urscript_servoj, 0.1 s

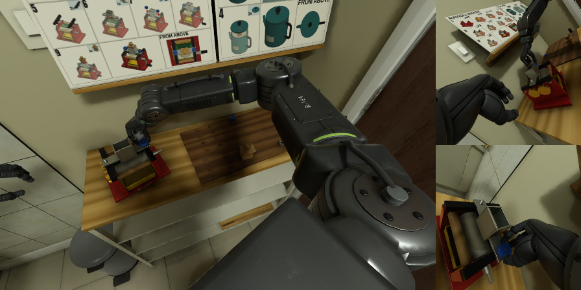R joints 85 39 -98 95 61 -49 39, 590 -106 139, 1 -2 -100, 88 47 0, 7, tips 2 26 104, 24 54 106, 5 38 58, -9 35 52, -18 34 48. L joints 76 62 -87 95 134 -30 -59, 568 184 199, 23 -39 -89, -45 77 -46, 20, tips 12 -23 104, 18 -56 105, 3 -55 105, -10 -56 102, -23 -58 92. Torso joints 739. Base. Head -38 50. Camera 115 -47 605, 51 -40 -76, -62 -79 0
servoj([1.4848, 0.6888, -1.7075, 1.6663, 1.0680, -0.8543, 0.6793]) # right
rq_move(232) # right
set_thumb([0.002, 0.026, 0.104]) # right
set_index([0.024, 0.054, 0.106]) # right
set_middle([0.005, 0.038, 0.058]) # right
set_ring([-0.009, 0.035, 0.052]) # right
set_little([-0.018, 0.034, 0.048]) # right
servoj([1.3273, 1.0823, -1.5115, 1.6615, 2.3342, -0.5252, -1.0338]) # left
rq_move(192) # left
set_thumb([0.012, -0.023, 0.104]) # left
set_index([0.018, -0.056, 0.105]) # left
set_middle([0.003, -0.055, 0.105]) # left
set_ring([-0.010, -0.056, 0.102]) # left
set_little([-0.023, -0.058, 0.092]) # left
set_torso([0.739])
set_base([0.000, 0.000, 0.0000])
set_head([-0.6635, 0.8675])

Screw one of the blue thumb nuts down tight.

servoj([1.4851, 0.6883, -1.7072, 1.6671, 1.0663, -0.8562, 0.6826]) # right
rq_move(219) # right
set_thumb([0.000, 0.023, 0.104]) # right
set_index([0.027, 0.056, 0.106]) # right
set_middle([0.005, 0.038, 0.057]) # right
rq_move(191) # left
set_ring([-0.010, -0.057, 0.102]) # left
set_little([-0.023, -0.059, 0.092]) # left
set_head([-0.6619, 0.8672])
